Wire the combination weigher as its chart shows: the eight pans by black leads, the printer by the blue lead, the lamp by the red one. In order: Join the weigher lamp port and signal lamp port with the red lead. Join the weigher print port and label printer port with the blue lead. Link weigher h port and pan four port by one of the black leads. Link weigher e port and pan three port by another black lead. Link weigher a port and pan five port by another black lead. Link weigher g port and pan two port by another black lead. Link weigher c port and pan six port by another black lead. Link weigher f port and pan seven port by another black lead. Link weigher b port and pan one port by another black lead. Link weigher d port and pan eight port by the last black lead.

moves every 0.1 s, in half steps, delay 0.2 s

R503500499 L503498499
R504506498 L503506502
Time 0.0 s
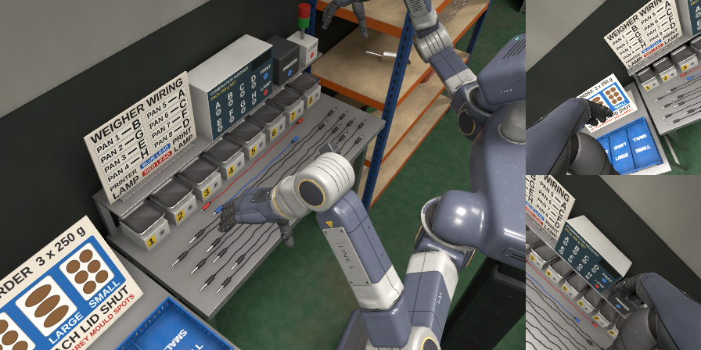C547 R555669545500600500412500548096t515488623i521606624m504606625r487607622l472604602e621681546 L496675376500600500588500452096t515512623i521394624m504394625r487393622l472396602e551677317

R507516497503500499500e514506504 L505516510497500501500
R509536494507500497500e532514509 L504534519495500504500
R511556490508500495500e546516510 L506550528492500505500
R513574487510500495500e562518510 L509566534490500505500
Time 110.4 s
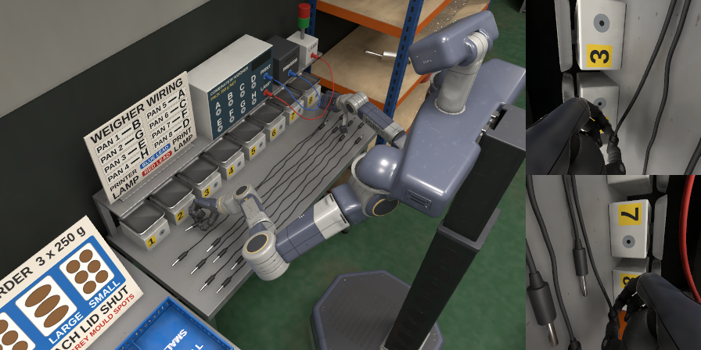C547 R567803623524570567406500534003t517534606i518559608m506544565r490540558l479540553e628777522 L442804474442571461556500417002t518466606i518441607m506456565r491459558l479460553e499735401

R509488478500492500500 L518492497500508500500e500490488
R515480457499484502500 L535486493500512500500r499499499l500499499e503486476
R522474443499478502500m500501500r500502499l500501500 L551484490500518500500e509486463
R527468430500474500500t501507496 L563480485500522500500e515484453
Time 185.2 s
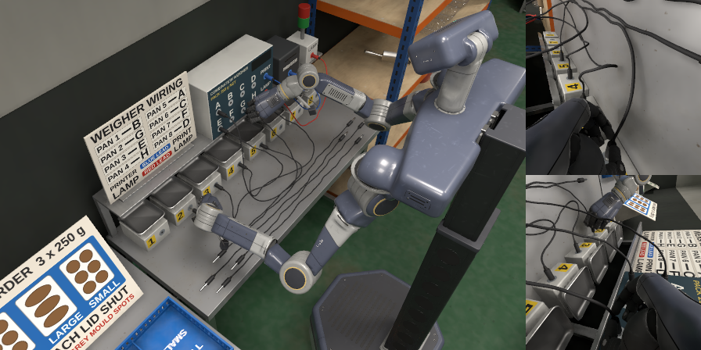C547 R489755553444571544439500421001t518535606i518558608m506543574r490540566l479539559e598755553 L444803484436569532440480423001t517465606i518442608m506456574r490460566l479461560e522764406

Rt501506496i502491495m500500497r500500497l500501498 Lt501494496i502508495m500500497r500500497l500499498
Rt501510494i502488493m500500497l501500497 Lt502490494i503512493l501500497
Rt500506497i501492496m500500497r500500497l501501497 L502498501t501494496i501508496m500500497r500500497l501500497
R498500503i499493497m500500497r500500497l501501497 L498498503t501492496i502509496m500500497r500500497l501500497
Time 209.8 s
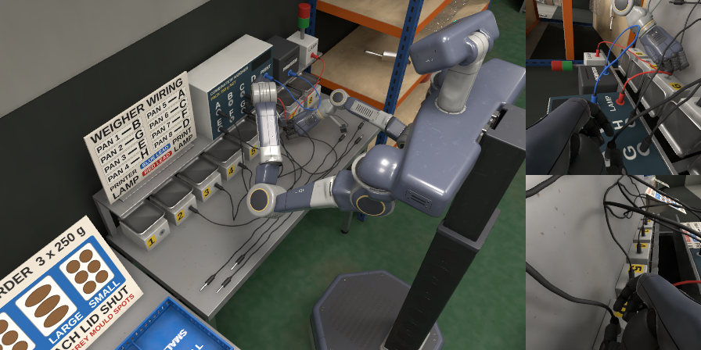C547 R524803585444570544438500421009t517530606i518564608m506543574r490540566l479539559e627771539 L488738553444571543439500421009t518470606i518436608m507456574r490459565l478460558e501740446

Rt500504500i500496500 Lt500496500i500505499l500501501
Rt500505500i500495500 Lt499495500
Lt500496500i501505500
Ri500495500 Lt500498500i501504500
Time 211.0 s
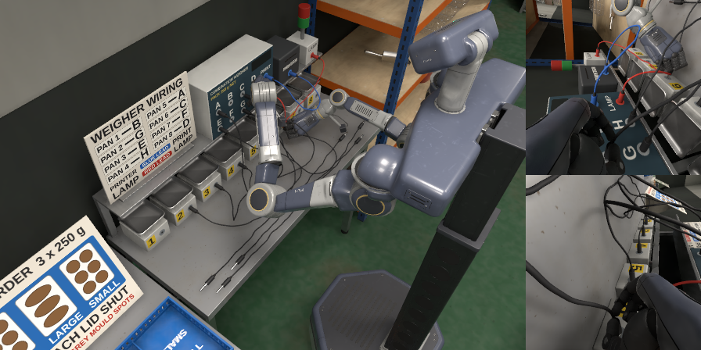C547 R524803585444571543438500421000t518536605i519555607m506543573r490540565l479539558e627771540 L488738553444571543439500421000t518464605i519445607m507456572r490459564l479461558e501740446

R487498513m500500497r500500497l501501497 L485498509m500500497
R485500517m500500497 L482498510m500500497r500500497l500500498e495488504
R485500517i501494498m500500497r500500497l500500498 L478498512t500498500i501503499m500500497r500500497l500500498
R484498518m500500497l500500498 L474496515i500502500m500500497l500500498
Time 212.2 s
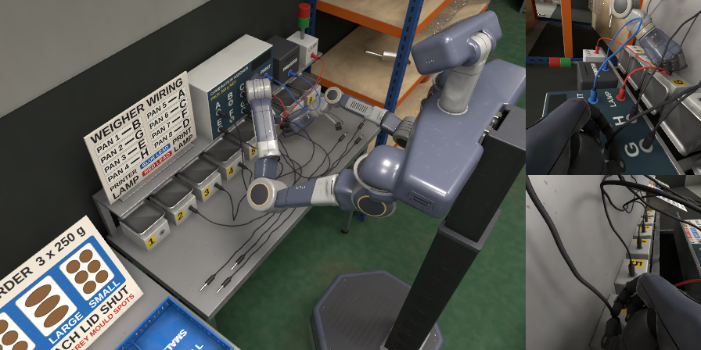C547 R519803587444571543439500421000t519536605i519555607m506544563r490542556l478541551e623768545 L485738556445571543438499422000t519463604i519447606m507455563r490458557l478459552e500737449

Rt499506498 Lt499498501i500501501m500501501r500500501
R496500510 L487496501t499499501
R501498506 L492496497m500500502l501500501
R506498501t499505498i500494498 L497496493r500500501
R509496496 L501494491i500501500
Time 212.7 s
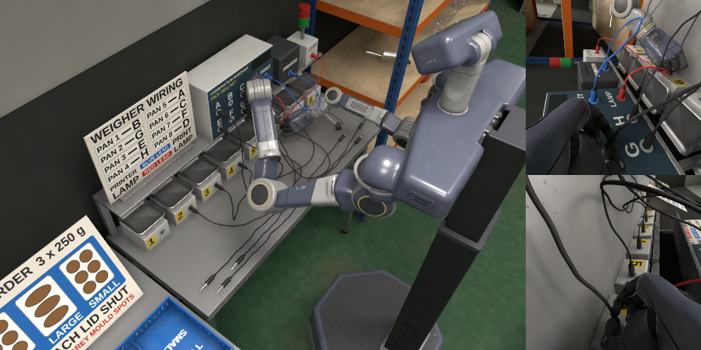C547 R519803587444571543439500421000t519536605i519555607m506545563r490543556l478541551e623768544 L485738556444571543438500421000t519463605i519447606m507456565r490458558l478459552e500737449

Rt499502499i500498498m500499503r500499502l500500501 L503494492t499501500i500498500m499500502r500500502l500500502
Rt500496502i500504499m500499507r500497506l501498506 Lt499505502i499494500r500501504l500500503
Rt500493502i499508499m500500507r500497509l501498505 Lt499507502i499491501m500502505r500500504l500500504
Rt500492502i499508500m500500505l501498506 Li499492501r500500503l500500503
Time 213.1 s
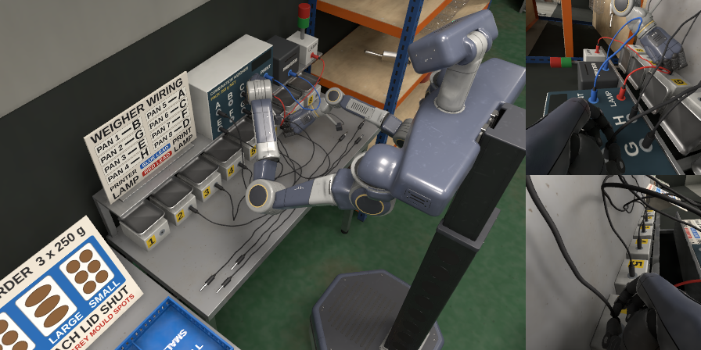C547 R520803587444571543438500421000t518537605i519555608m506545563r490543556l478541551e625769543 L485738556444571543439500421000t518464606i519445607m507455567r490458559l479459554e500738448

R502498497t500496500r500500504 Lt500503499m500501504r500500502
Rm500500502r500500502l500500503 Lm500499503
Rm500500502 Lt500500499r500501501l500501501
R502498497m500500502 L502498497m500499502r500501501
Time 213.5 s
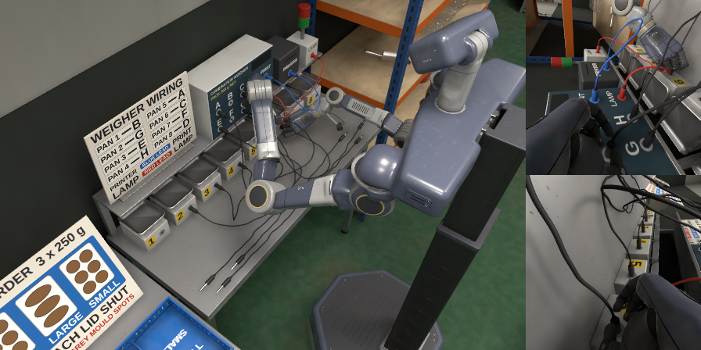C547 R521803587444570544438500421010t518530607i518564608m506544570r490540565l479539558e625770542 L485738555444571543439500421008t517470607i518436608m507457572r490458564l478459558e500738448

R505492496m500500502 L503492495r500501501
R509484494m500500502 L508484491r500501501l501500501
R518474490 L512472484l501500501
R528466489 L516462475r500500501
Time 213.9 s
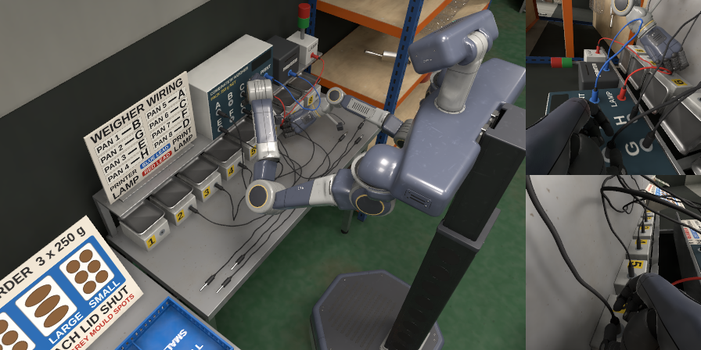C547 R521802587444571544438500421010t518530607i518564608m506544573r490540566l479539559e625770542 L486737555444571543439500421009t518470606i518435608m506456574r490459565l478460558e500738448

R539460487 L522458462l500501501
R547460485 L526458455
R542466486 L522466462
R530476490 L515478472
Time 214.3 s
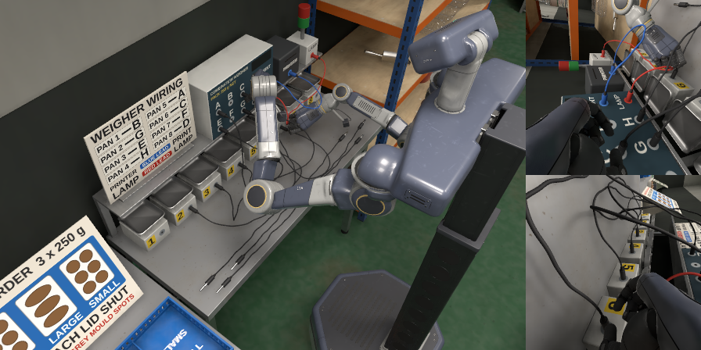C547 R527795585444570544438500421010t518530607i518565608m506544574r490540566l479539559e629771539 L489730550444571543439500421009t518470606i518435608m506456574r490460566l479460560e498736446

R515486495 L508490486
L503496495
L501498498
hold
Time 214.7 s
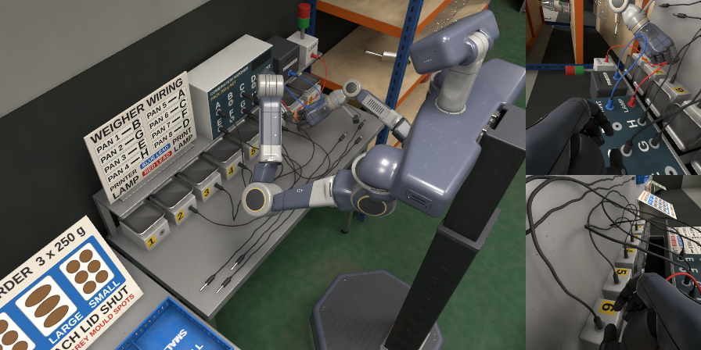C547 R534790583444570544438500421010t518530607i518565608m506544574r490540566l479539559e631773535 L493725544444571543439500421009t518470606i518435608m506456574r490460566l478461560e497735444

L502498497
R507496497500502500500 L509498489
R511494493500504500500t500499500 L518498478500498500500t500501500i500499499e497502486
R519488488500508500500 L532500461500494500500
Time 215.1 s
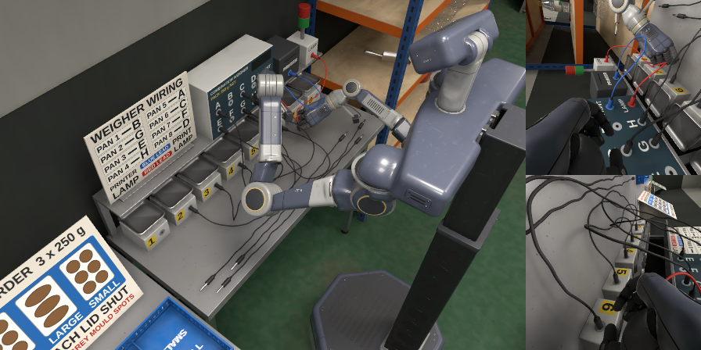C547 R534790583444571544438500421010t518530607i518565608m506544574r490540566l479539559e631773535 L493725543444571543439500421009t518470606i518435608m506456574r490460566l478461560e497735444

R527484484500510500500i500501500 L543498447500492500500t500502500i500498500
R535482482500512500500 L552498436500490500500
R539478482500514500500t500499500i500502500 L552500429500488500500t500502500
R541478481500516500500 L535506425500486500500
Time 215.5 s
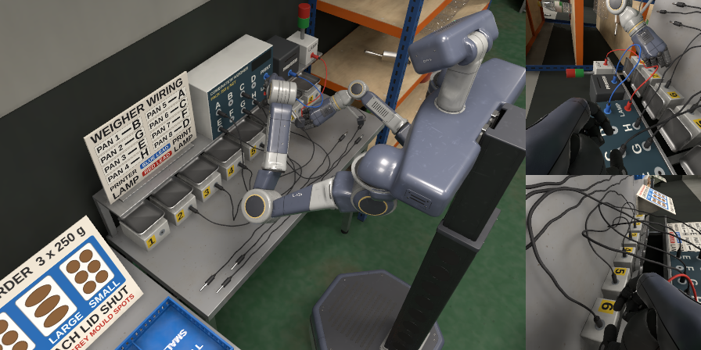C547 R538787581447571547433500425011t518529607i518565608m506544574r490540566l479539559e633775530 L500725534442571541442500418011t518471606i518434608m506456574r490460566l478461560e497737440

R541480481500516500500t500498500 L514510421498486499500
R538484481501516498500 L488516417498486499500i499500500
R533488485501516498500 L469520417498484499500e516532432
R531494491500516500500 L458526420498484499500e525536426
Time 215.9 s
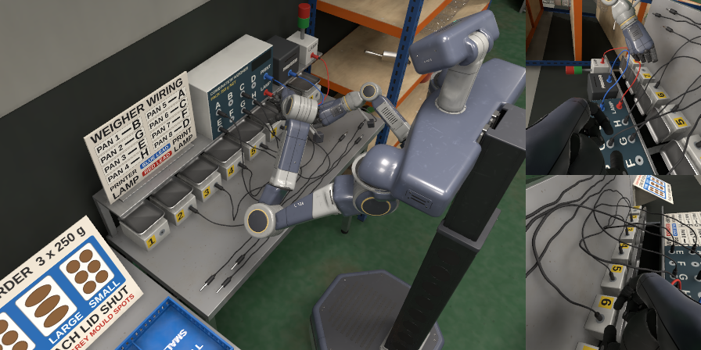C547 R548783577453570553425499434013t518527607i518567608m506544574r490540566l479539559e633778518 L506726517438571535451500413013t518473606i518433608m506456574r490460566l478461560e499742432

R528500496500516500500 L456528420500484500500e536540428
R526502500500516500500 L455526422500484500500e544542433
R525504502500518500500 L453526424500484500500e550536439
R523506505500518500500 L453528424497482501500e555538447
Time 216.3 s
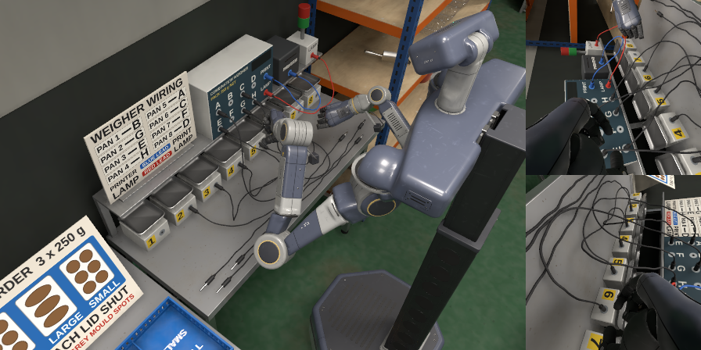C547 R554782576460570559417500444014t518527607i518567608m506544574r490540566l479539559e631779507 L496732499435571527462501408013t518473606i517433608m506456574r490460566l478461560e505751416

R523506505500516500500 L456530423497482501500e561540456
R523506505500516500500 L460534425500484500500e570542464
R521508504500518500500 L463540427500484500500
R524506503500518500500 L468550430498482499500
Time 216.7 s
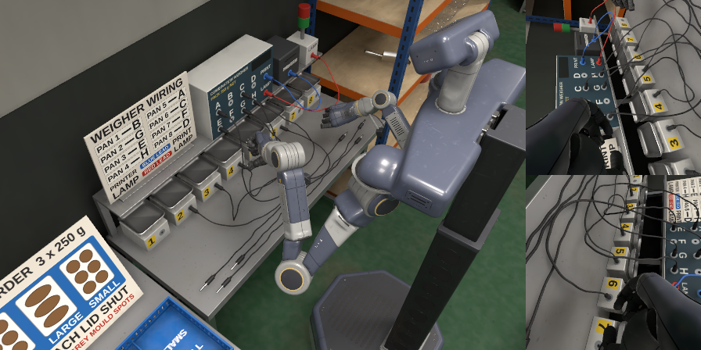C547 R559784577468570563411499455014t518527607i518567608m506544574r490540566l479539559e629778499 L486739482432571519474500403013t518473606i517433608m506456574r490460566l478461560e518760404

R526506504500518500500 L470558434497482501500
R525508506500518500500e482492468 L473562438499482502500
R523506505500516500500 L475564437500482500500
R523506505500516500500 L474564436500482500500
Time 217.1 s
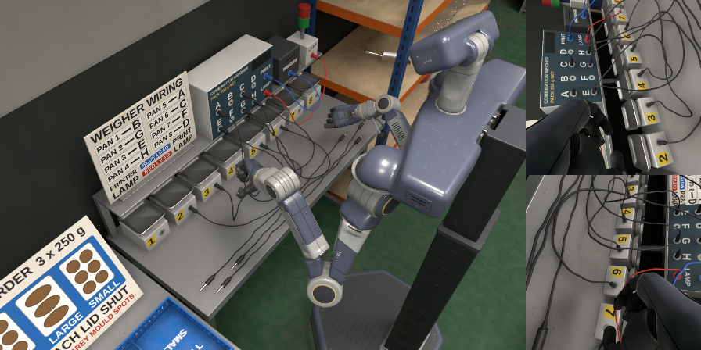C547 R565785578477570567405499468014t518527607i518567608m506544574r490540566l479539559e627777491 L478751467430571510486500401013t518473606i517433608m506456574r490460566l478461560e538770401

R523508505500518500500 L472562435500482500500
R521508504500518500500 L472562435498482499500e562514567
R522506502500516500500 L470564434497482501500e547508565
R520510506500516500500 L471566437498482499500
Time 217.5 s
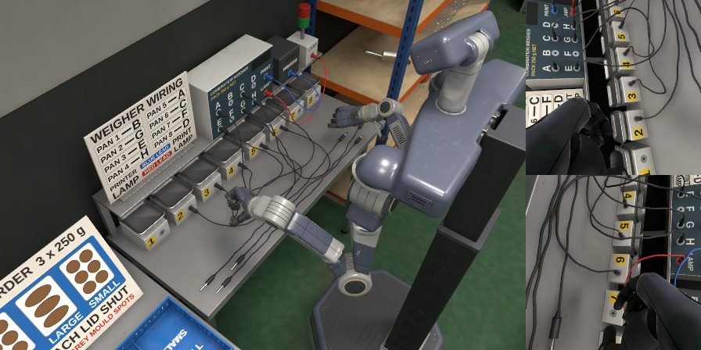C547 R570787579486571569402499480014t518527607i518567608m506544574r490540566l479539559e624775485 L472765452429571501500501400013t518473606i517433608m506456574r490460566l478461560e558778412

R516518505500516500500 L472566440500482500500
R512526507500514500500 L472566447499482502500
R509532508500512500500 L472566454499484502500
R504538509501512498500 L470566462500486500500
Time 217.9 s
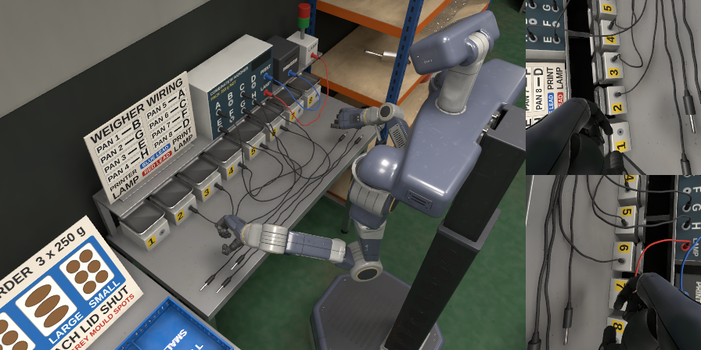C547 R574790581494571570400499492014t518527607i518567608m506544574r490540566l479539559e622773480 L465780438430571491514501401013t518473606i517433608m506456574r490460566l478461560e566779424

R502538508500512500500 L469566466500486500500
R500534507500510500500e489494491 L471560470500488500500
R501530506500508500500 L477552476500490500500
R500520504500506500500 L483536482499492502500
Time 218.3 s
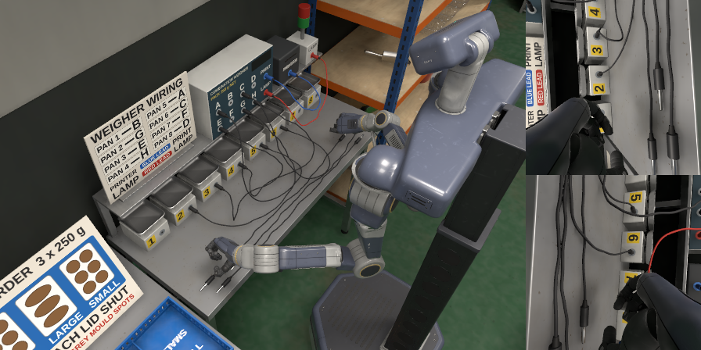C547 R574799583501571571400500501014t518527607i518567608m506544574r490540566l479539559e621772477 L458795430432571483524500403013t518473606i517433608m506456574r490460566l478461560e568778426

R501512503500504500500 L490522489499494502500
L497510493
L501502498500500500500
hold
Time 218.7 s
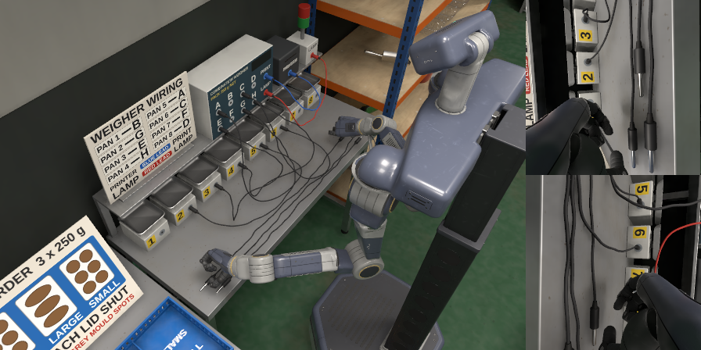C547 R574803584504571570400500505014t518527607i518567608m506544574r490540566l479539559e619771476 L454803426432571479529500404013t518473606i517433608m506456574r490460566l478461560e567778425

R502500501
hold
hold
L502498501
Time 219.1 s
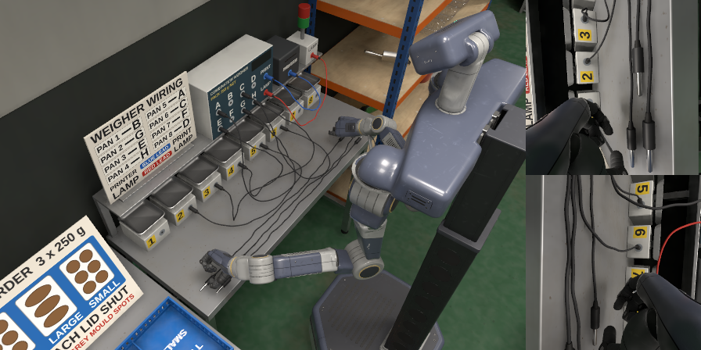C547 R574803584504571570400500505014t518527607i518567608m506544574r490540566l479539559e619771476 L454803426432571479529500404013t518473606i517433608m506456574r490460566l478461560e567778425

R503500502 L503496502
hold
hold
hold
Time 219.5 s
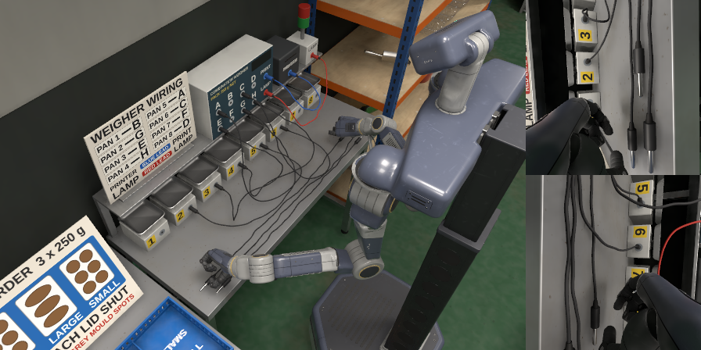C547 R574803584504571571400500505014t518527607i518567608m506544574r490540566l479539559e619772476 L455802426432571479529500404013t518473606i517433608m506456574r490460566l478461560e567778425

hold
R501506498 L502508501
R502516501 L501516503
R500524504502502501500 L498524503500498500500
R496526507502504501500 L498528503500496500500
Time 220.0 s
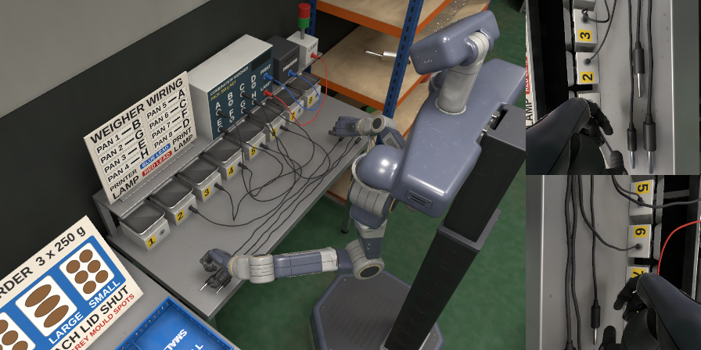C547 R574803584504571570400500505014t518527607i518567608m506544574r490540566l479539559e619772476 L455803426432571479529500404013t518473606i517433608m506456574r490460566l478461560e567778426

R491520506500512500500 L499522506500490500500
R487512506500520500500t500501500i500499500 L499512509500480500500i500501500
R483506508500526500500e459490491 L496504510500474500500t500499500
R480502509500528500500e439482488 L496502507500472500500
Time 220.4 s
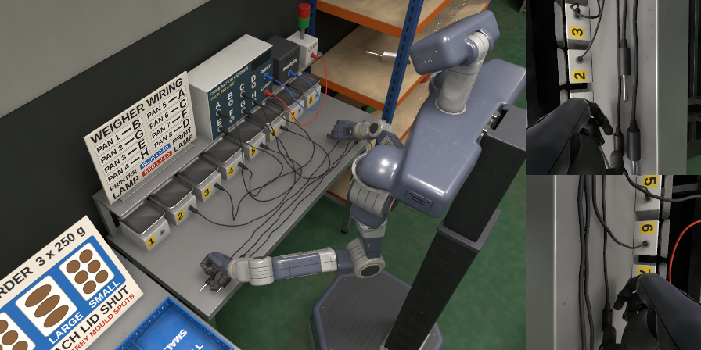C547 R573809586507571570400500510014t518527607i518567608m506544574r490540566l479539559e619772477 L454809427433571477533500406013t518473606i517433608m506456574r490460566l478461560e568778427

R483502508500526500500t500503499i500497499m500500499r500500499l500500499 L496502507500474500500t500497500i501503499m500500499r500500499l500500499
R487504506500520500500t499500500i500499500m500500501r500500501l501500500 L499504506499478502500t499500500i500501500m500501500r500500499
R492506505502512501500t499502499i500497499m500500499r500500499l500500499 L500506504499488502500t500499500r499500500
R499506502t499500500i500501500m500500501r500500501l500500501 L502506501r500500501
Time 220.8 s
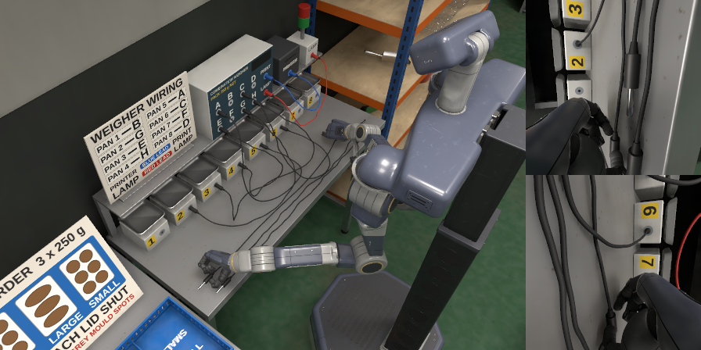C547 R570810588521571567404500530012t518528606i518565608m506544574r490540566l479539559e608768474 L453810429440571464551500414011t518472606i517435608m506456574r490460566l478461560e571778429

R501506498t501500500 L503506499500500500500
L502506501m500499500l501500500
Rt501499501i500501501 L502506501
Li500499501
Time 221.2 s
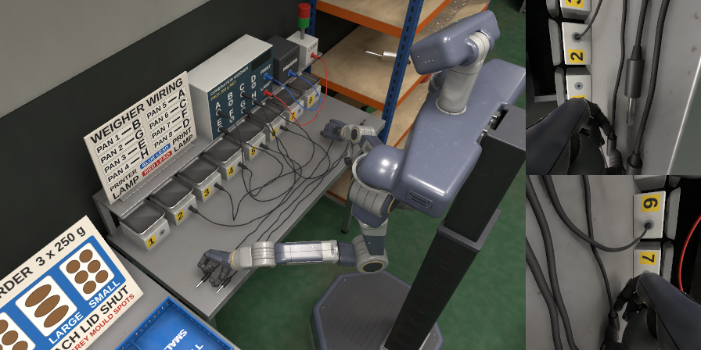C547 R569811588524570567406499535010t517530606i518564607m506544574r490540566l479539560e603766474 L453810429441570460556500417010t517471606i518435607m506457574r490460566l478461559e572778429

Rt501503501i500497501 Lt501496501i500503501
Rt501504501i500496501 Li501504501
Lt501496500i501505500
Rt501503500i501495500 Lt501497500i501505500
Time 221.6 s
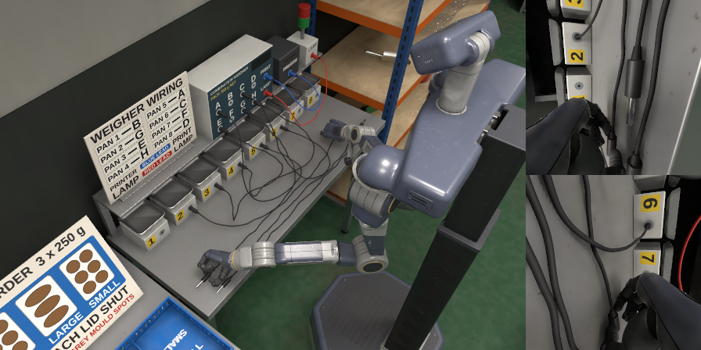C547 R569811588524570567406499535009t517530606i518564607m506544574r490540566l479539560e603766474 L453810429441570461556501417008t517469606i518436608m506456574r490460566l479461559e572778429

R503506499i501495500 L503506499i500505500
R504500498t501502500i501495500 L506500499i500505500
R505490496t501500499i500498499r500500499 L507492500t501498498i501505498m500500499r500500499
R505478492t501506496i501494496m500500497r500500497l500500498 L506478499t501492494i502509494m500500497r500500497l500500498
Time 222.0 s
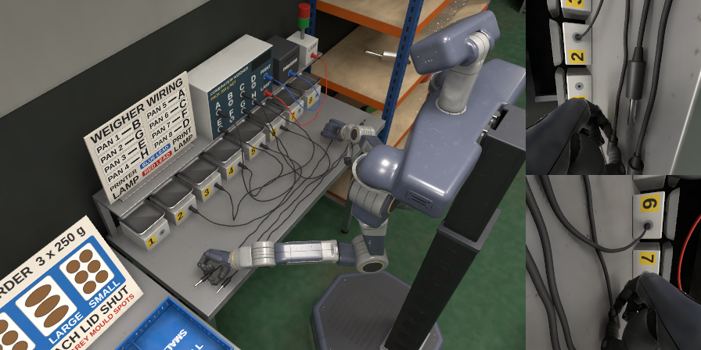C547 R568810588524570567406499535004t517533606i518560608m506544574r490540566l479539560e603766474 L453810429441571461556500417003t517466607i518440608m507456574r490460566l479461559e572778429

R505468492t501510494i502491494l501500497 L507464497t501490494
R505470492t501505497i501496497m500500497r500500497 L509466496t501495497i501503498m500500497r500500497l501500497
R504478493t501507498i501494498m500500497r500500497l501501497 L508478498m500500497r500500497
Rm500500497r500500497 L503488499m500500497r500500497l501499497
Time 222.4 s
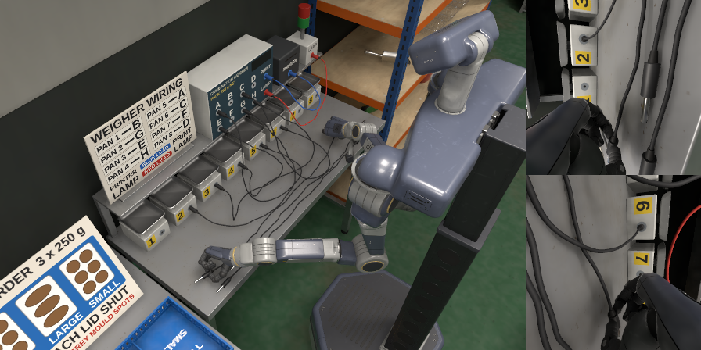C547 R569806587524571567406500535003t518534606i519559607m506544572r490540564l479539558e603765472 L454805429441571461556500417003t518466606i519442607m507456572r490460564l479461558e572778430

Rm500500497r500500497l500500498 Lt500493497i500506498m500500497r500500497
R502498501t500507497i501493497m500500497r500500497l500500498
L503500499m500500497r500500497l500500498
Rt500507496m500500497r500501497l500501498
